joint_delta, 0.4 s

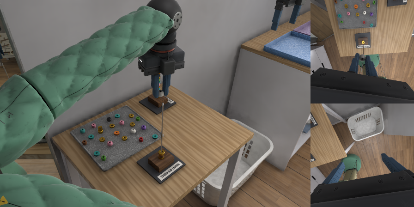R joints -9 122 27 113 -55 90 -146, 594 -441 363, 0 0 -100, 0 -100 0, 110. L joints 115 48 -87 122 115 -99 64, 583 147 298, 0 1 -100, -22 -98 -1, 19. Torso joints 484. Base. Camera 106 528 712, 64 -49 -60, -60 -80 1

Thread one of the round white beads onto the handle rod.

R500499499501499499500500 L496504491519496517516498 T501 B500500500
